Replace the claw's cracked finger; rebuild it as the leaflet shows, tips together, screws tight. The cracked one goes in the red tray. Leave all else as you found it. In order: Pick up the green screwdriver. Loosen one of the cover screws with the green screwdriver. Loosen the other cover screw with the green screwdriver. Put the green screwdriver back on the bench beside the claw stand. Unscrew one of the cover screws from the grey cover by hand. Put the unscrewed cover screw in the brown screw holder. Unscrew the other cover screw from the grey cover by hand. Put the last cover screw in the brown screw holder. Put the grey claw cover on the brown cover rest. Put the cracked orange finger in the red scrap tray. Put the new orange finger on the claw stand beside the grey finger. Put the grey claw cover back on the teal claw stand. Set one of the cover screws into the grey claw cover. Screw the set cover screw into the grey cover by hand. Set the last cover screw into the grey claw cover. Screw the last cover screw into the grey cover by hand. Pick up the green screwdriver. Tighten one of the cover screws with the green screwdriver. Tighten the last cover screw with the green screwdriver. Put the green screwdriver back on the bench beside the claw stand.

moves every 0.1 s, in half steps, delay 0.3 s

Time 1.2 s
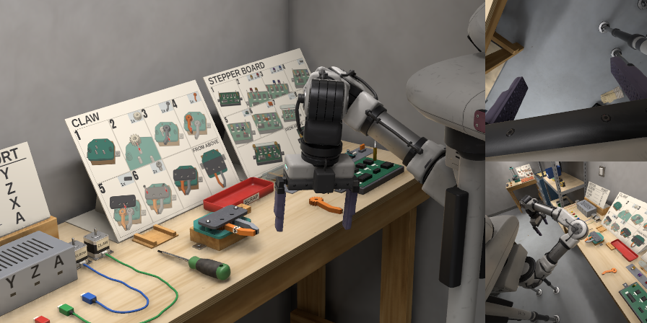C521 R527651569492599506598507517110e546614653

hold
R500496500
R500486500e500486500
R500470500e500470500
R500458500e500458500
R500448500e500454498
R500450500e500454498
R500454500e500456500
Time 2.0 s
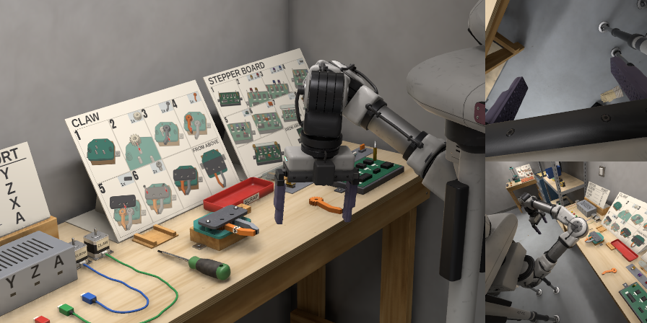C521 R527648569492599506598507517110e546611652

R500458500e500456500
R500456500e500456500
R500456500e500456500
R500456500e500456500
R500458500e500456500
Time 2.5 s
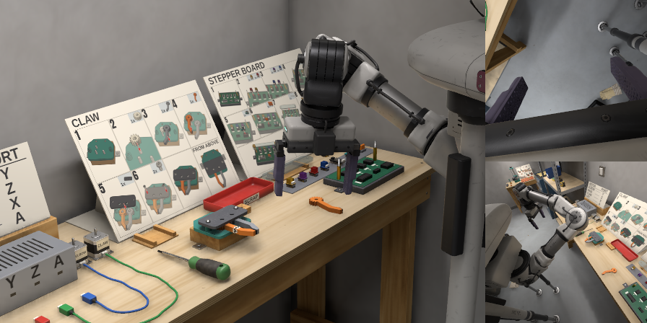C521 R527634569492599506598507517110e546599652

R500460500e500458500
R500464500e500460502
R500476500e500468502
hold
hold
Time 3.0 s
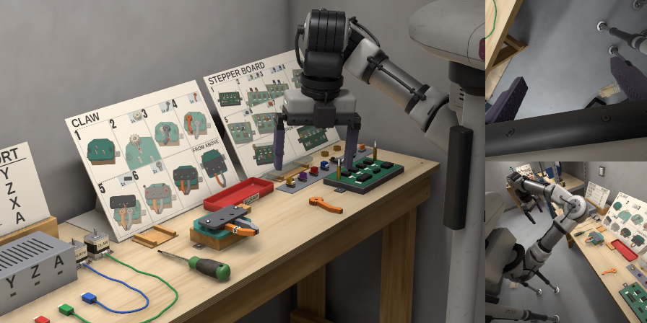C521 R527622569492599506598507517110e546587652

hold
hold
R500498500
R498502504502498502460
R487516513506494506460
R472534528513490511460
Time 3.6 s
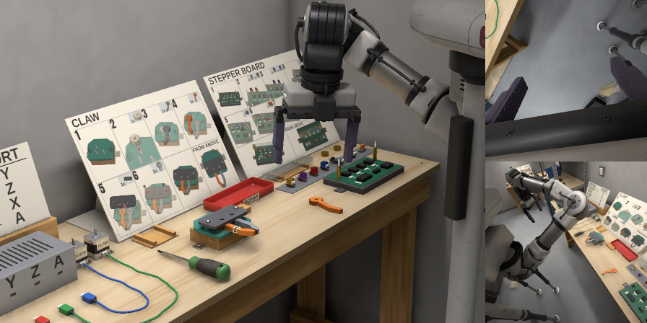C521 R527620569492599506598507517110e546583653

R455556545521484517500
R442574558528478524460e506514522
R431586569534474528464e508514523
R427592573540472529500e507512519
R425592575542472527500e503512510
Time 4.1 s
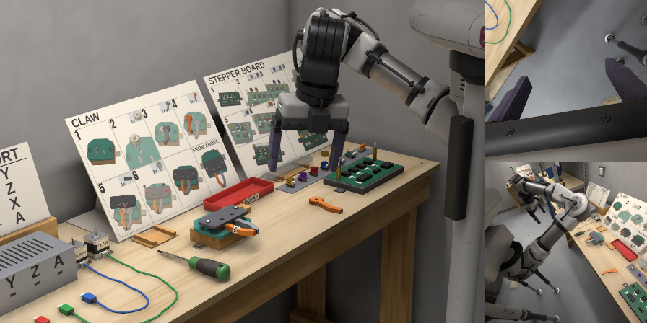C521 R521628575483598514596513526090e546586655

R425590575544474527500e500506504
R427590573546476525500e490506495
R427590573549476523500e481510485
R427590573549478523500e472520476
R431586571549482521500e464528473
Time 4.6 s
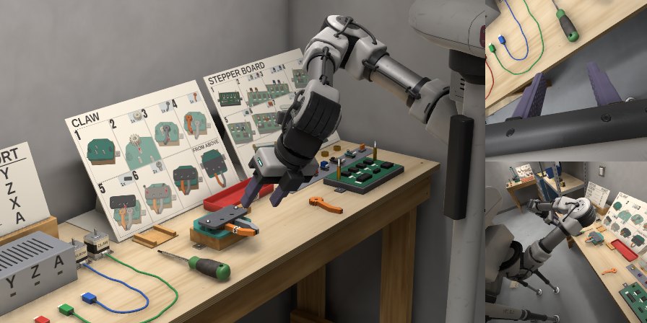C521 R504649593457583537583520552054e547589659

R440580562543484517500e460540467
R451572547535488514500e462546471
R472558528521494509500e471542480
R489542511510498505500e481532487
R496522504
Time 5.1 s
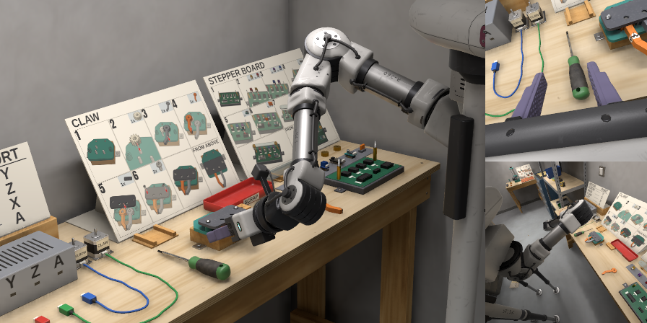C521 R484675614433548557567505574054e539595652

hold
hold
R500502502
R489512513
R480526525
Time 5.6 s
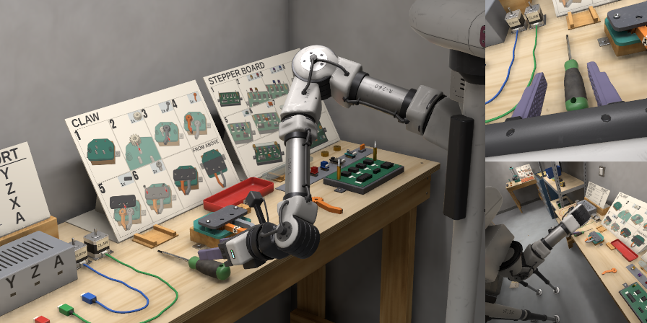C521 R480685618430539560565500576054e535602649

R482540523
R489546515
R494540506
R498528502
R500516500500500498500
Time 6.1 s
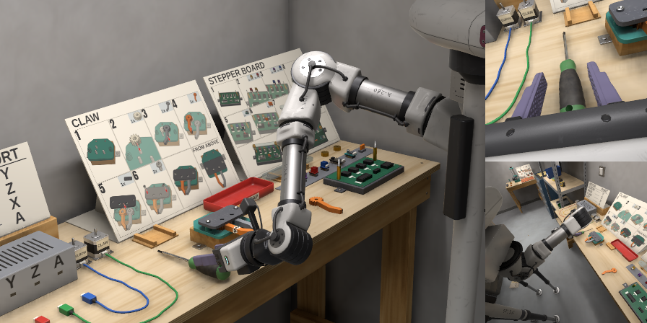C521 R476691622430539560565500576054e535606651

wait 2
R502500500500500500460
R502500500500500500460
R500500500500500500460
hold
R500500500500500500460
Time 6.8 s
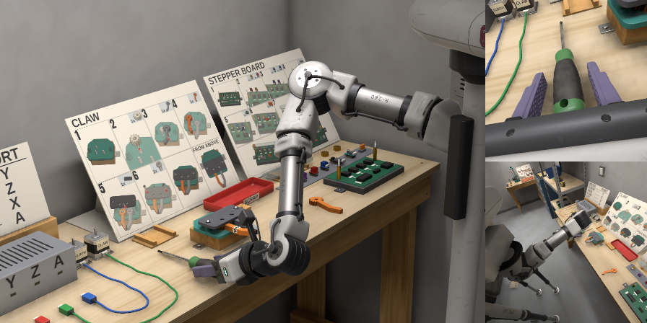C521 R476696622430539560565500576054e533611650

R500500500500500500467
hold
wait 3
R500478500e504478500
R500454500498500500500e512458503
R502434500492502495500e528456526
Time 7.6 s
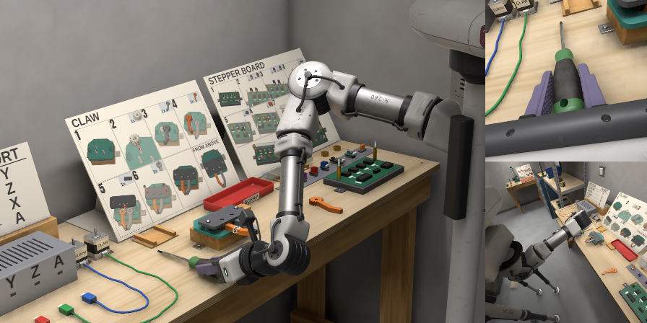C521 R476696622430539560565500576033e533611650

R504422500487502491500e545462549
R506410504479504485500e562464566
R505406508469508478500e573472575
R501402514458512469500e579494580
R497400520450514463500e572500567
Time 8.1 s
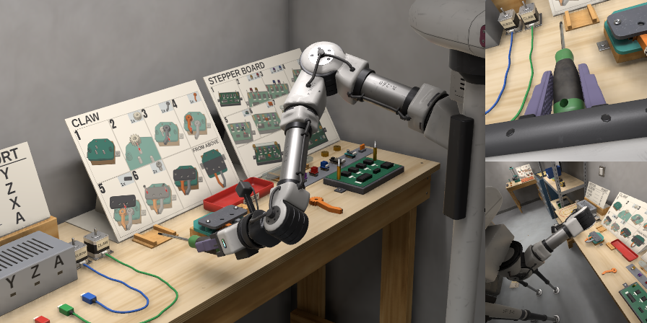C521 R476684622432545558566502575033e539602656

R490404527447518460500
R482408529445524460500
R476422528446536464500
R472436526452550471500
R469456520459568481500e466500472
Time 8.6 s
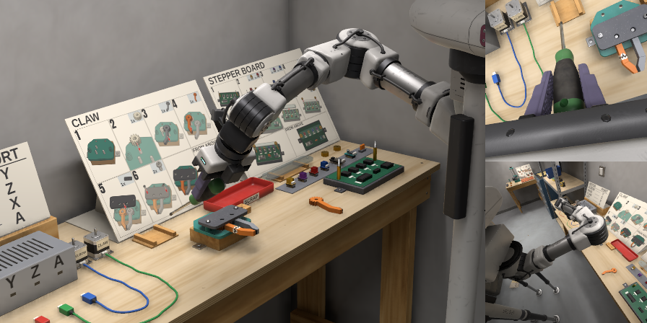C521 R476655627461585536578509562033e557599673

R469472514471584490500e468494470
R473486510482592503500e476492476
R477496508491594511500e489492487
R481502511495594516500e498492494
R485500515497594520500e502492498
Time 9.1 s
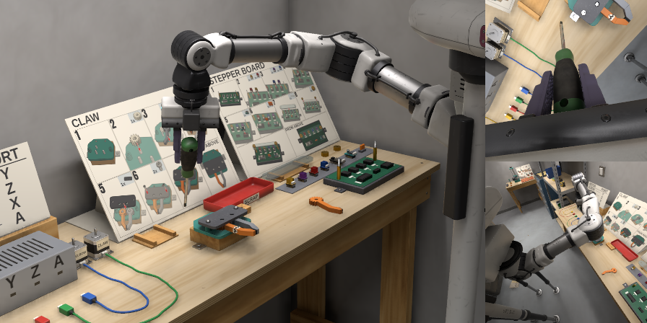C521 R469643633491599512599508512033e552599669

R491500519497594520500e508492503
R496498524495594522500e512490507
R502498530492596524500e519490513
R508496533492594524500e523488516
R516496535490594523500e531488520
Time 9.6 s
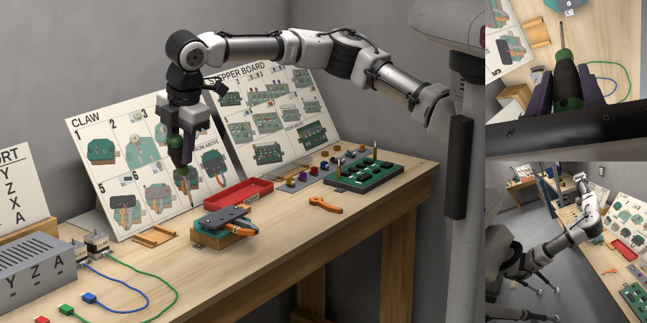C521 R464642637487598516563521426033e551597668

R522496536490594525500e535488522
R530496536488594527500e542490527
R536498533488590527500e542508533
R538502529488582525500e538522535
R537508523488572523500
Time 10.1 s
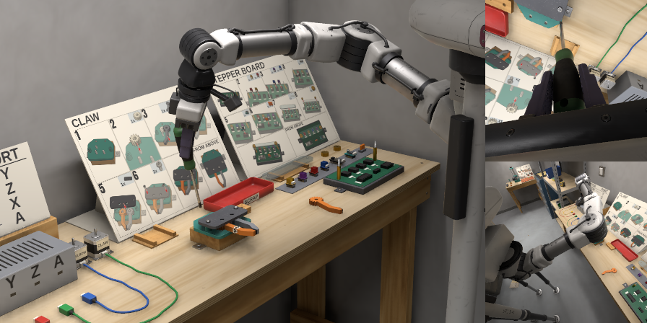C521 R468641646481596522478518404033e558594672

R525516514493546516500
R512522505496520506500
R502516500498506502500
R500506500
hold
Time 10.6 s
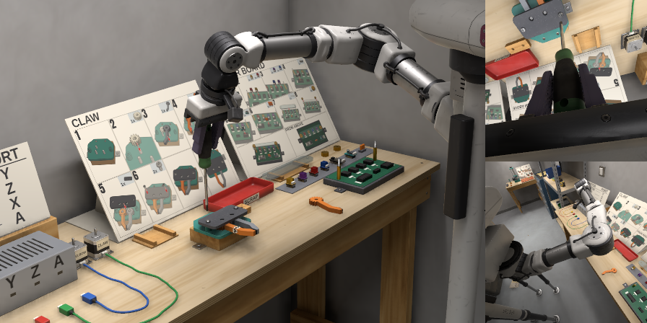C521 R476644652477594526425501433033e568597680

hold
R500500500
R500504500500502500500
R502508498
R502510498500500498500
R502510500
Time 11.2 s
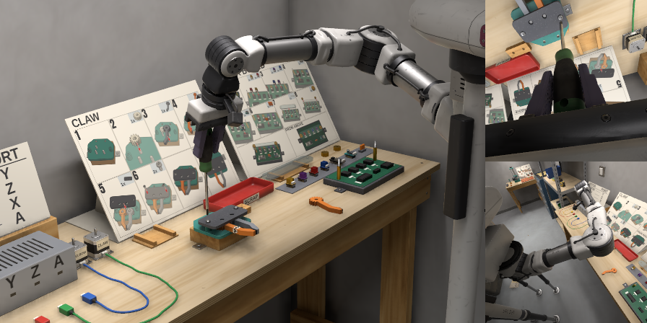C521 R477645652477594526425500434033e568598681

R500510500
R498510502
R498508502
R498506502
R500506504
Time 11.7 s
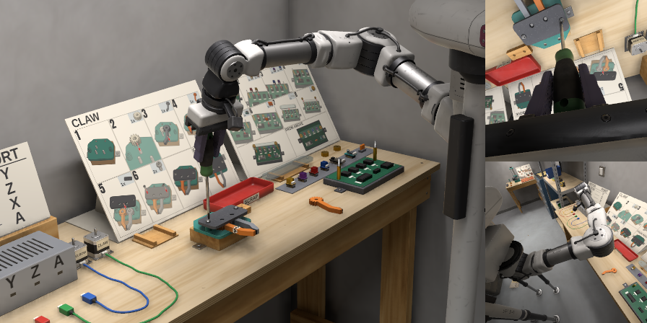C521 R477648652478594526424501435033e568600681

R500500500500500500500
hold
hold
hold
hold
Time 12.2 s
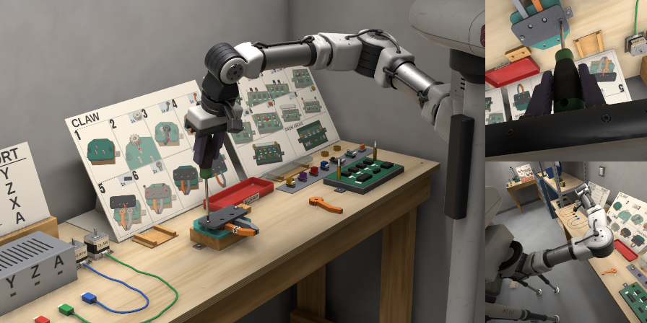C521 R476649652478594526424500435033e568601681

hold
R502500500500498500500
R502502500500484500500
R502506502500470500500
R500510502500462498500
R500512502500460498500
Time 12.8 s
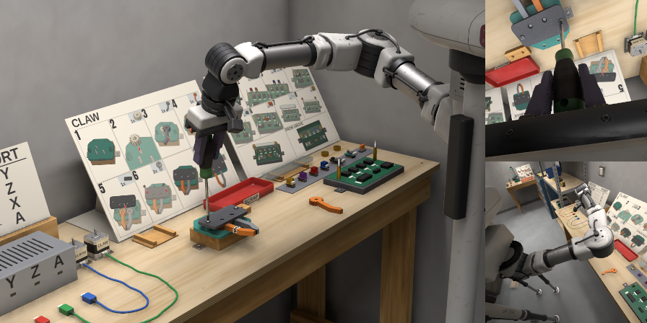C521 R477649652477594525425500433033e568601681

R500512502500460498500
R500510502500460498500
R500510502500458498500
R500510500502458498500
R500510500502460498500
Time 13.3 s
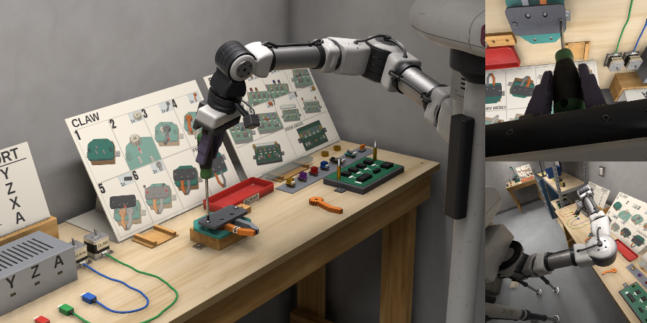C521 R477649652469594516453499412033e573605685

R500510502500460498500
R500510502500460498500
R500510502500460498500
R500510502500460498500
R500510502500460498500
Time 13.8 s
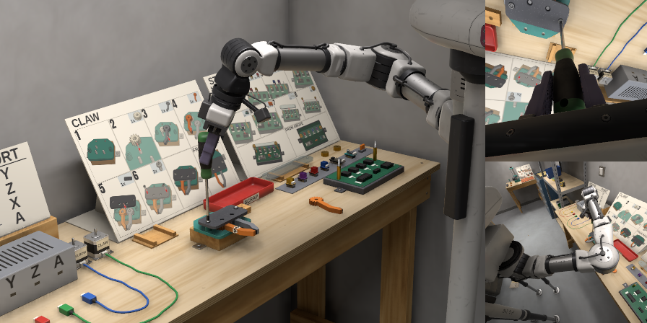C521 R477649652465594504489500401033e577610688

R500510500502460498500
R500510500502460498500
R500510500502460498500
R500510502500460498500
R500510502500460498500
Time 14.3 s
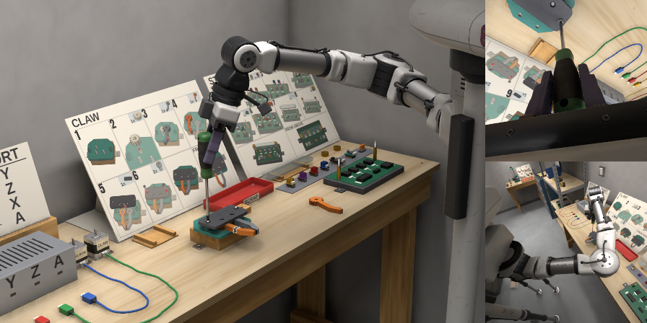C521 R477649652466594491526500403033e578616689

R500510502500460498500
R500510500502460498500
R500510500502460498500
R500510500502460498500
R500510500502460498500
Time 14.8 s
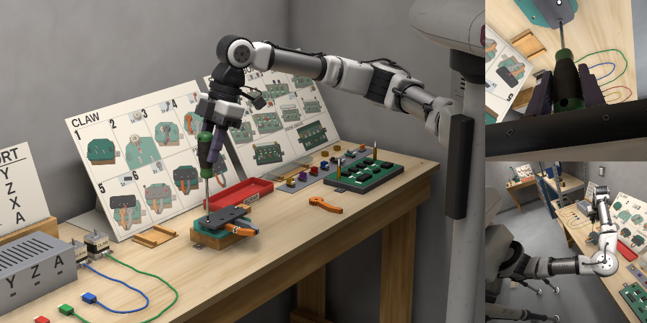C521 R477649652472594479559500419033e576621689

R500510500502460498500
R500510502500460498500
R500510502500460498500
R500510500502460498500
R498510500502458498500
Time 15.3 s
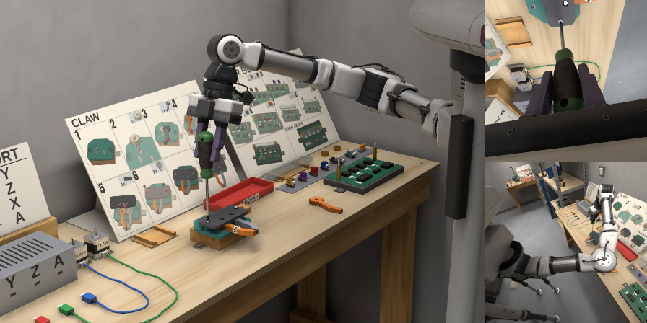C521 R477649652481594471584501446033e572623687

R498510500502458498500
R498510498502460498500
R498510498502460498500
R498510502500460498500
R498510500500460498500
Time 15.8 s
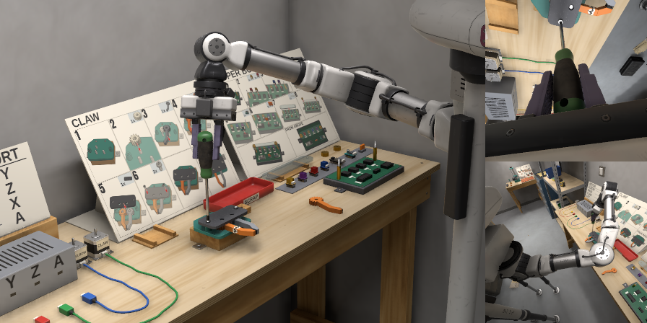C521 R477649652493594466598500481033e566624684

R502510500500460500500
R502510500500460500500
R498510500500460498500
R500510498502460498500
R502510498502460500500
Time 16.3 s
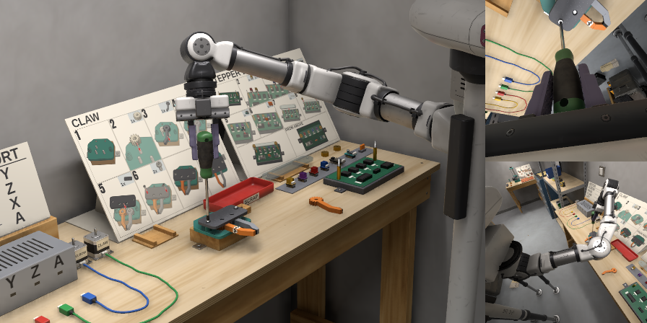C521 R477649652505594466598501518033e559623680

R502510500500460500500
R500510500500460498500
R500510500500460498500
R500510500500458498500
R500510500500458498500
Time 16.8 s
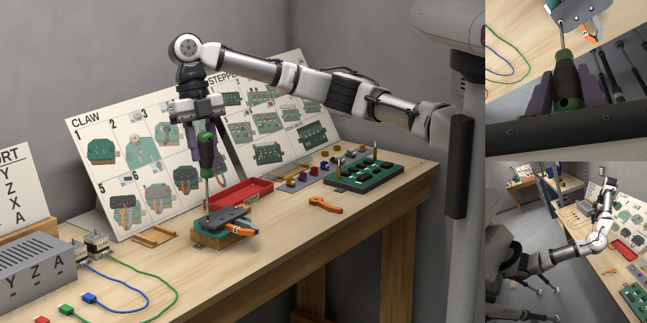C521 R477649652517594471585501552033e553622675

R500510500500460498500
R500510498502460498500
R500510498502460498500
R500510500500462498500
R500510500500476498500
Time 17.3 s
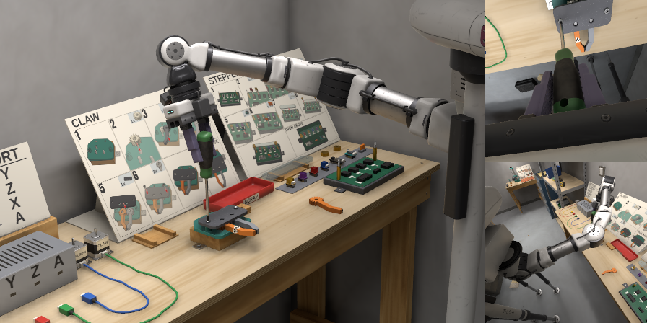C521 R477649652526594479560501580033e549615671

hold
hold
R500510500
R500500500500500500500
R502494498502504500500
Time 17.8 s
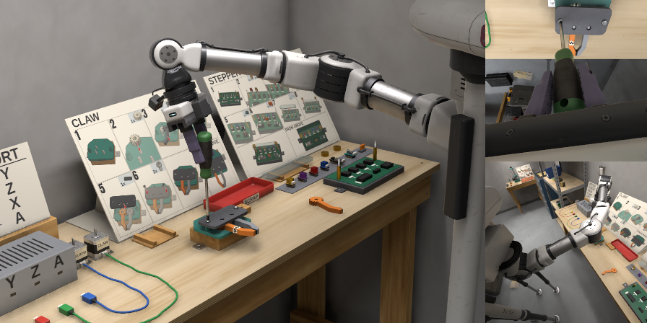C521 R476649652531594486542500591033e547611668

R502488500502512500500e514478505
R510486497508538505500e535450518
R518488495511568509500e560436534
R522492497511590511500e577452545
R518494501509600511500e575478547
R514494507503604508500e571488543
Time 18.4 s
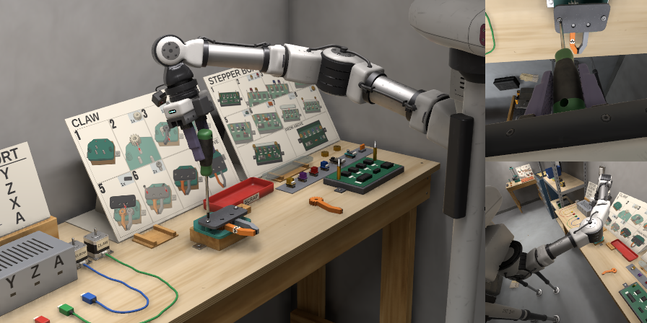C521 R477647652529595485548499588033e550605670

R507492513500606506500e568482533
R505492518498606504500
R504494522496606502500e552498526
R502496526496606500500e545494519
R500498528496606498500e535492512
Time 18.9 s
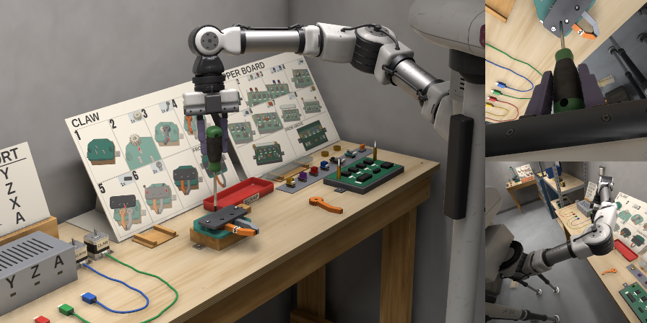C521 R481646652504598479598500520033e569597681

R500498530496604496500e527498510
R502500530498604496500e519506509
R504504528502606496500e516504507
R510506527504606498500e514500505
R516506523506606502500e514500505
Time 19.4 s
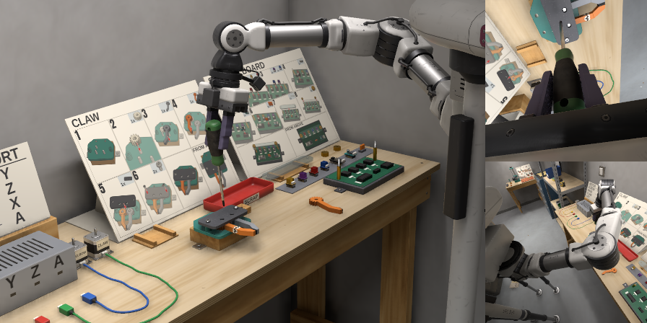C521 R482644660482597484563499423033e581595685

R522504526506604506500e514494503
R529504522505600510500e516502505
R531504514507590513500e516502505
R526502508505570512500
R518500505503546510500
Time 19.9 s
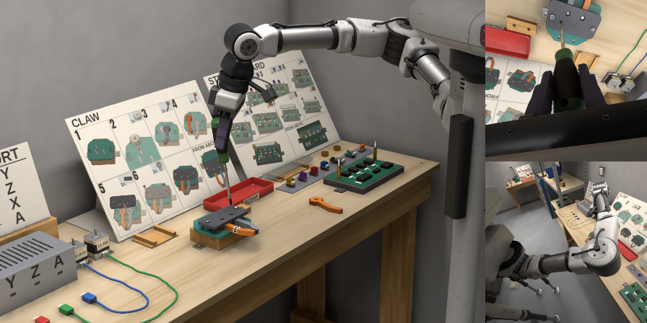C521 R485646667477597509471502404033e585595687

R512502503502524506500
hold
hold
hold
R500500498
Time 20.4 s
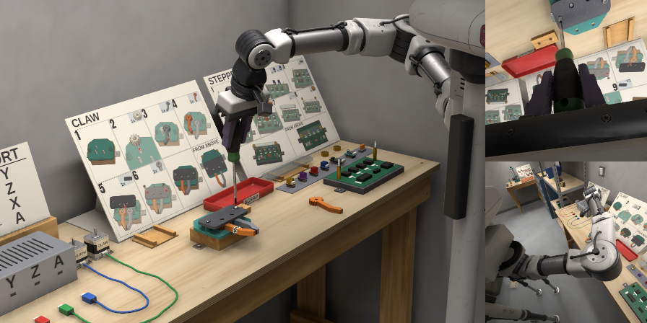C521 R491646669478594526425500434033e588595687

R500504498
R500508498
R502510500500500502500
R500508502
R500506504
R498506502
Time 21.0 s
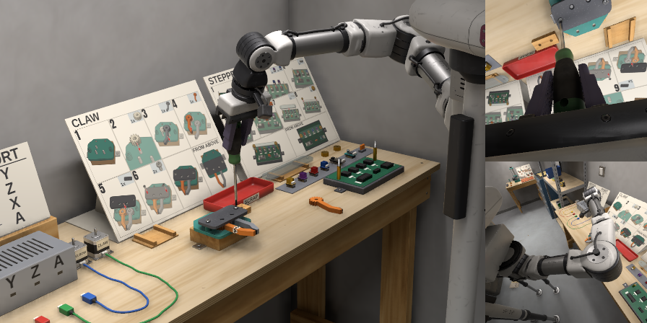C521 R491648669478594526425500434033e588595688

R498506502
R500500500
hold
hold
hold
